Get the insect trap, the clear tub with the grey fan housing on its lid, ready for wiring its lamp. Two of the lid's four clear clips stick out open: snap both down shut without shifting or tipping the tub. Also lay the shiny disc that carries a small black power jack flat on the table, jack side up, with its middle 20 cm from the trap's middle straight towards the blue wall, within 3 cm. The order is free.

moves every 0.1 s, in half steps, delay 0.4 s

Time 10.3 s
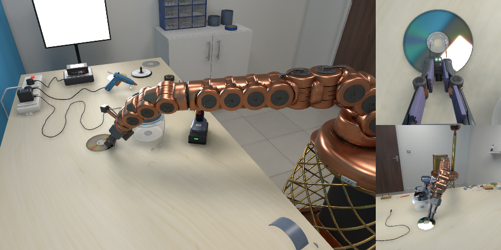C533 R422665465445579528544499590013e515601442

R500500500
hold
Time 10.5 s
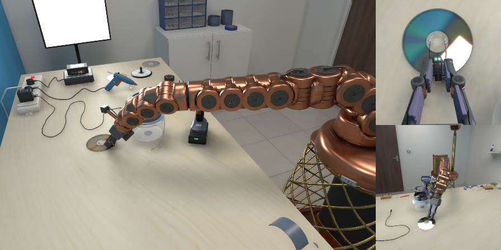C533 R422665465445579528544499590020e515601442

hold
R508476494
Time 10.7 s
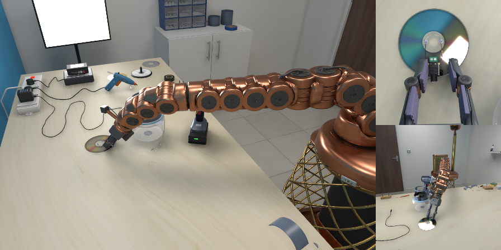C533 R422665465445579528544499590031e515602442

R518452491500502500469
R531440487501504502500e517402473
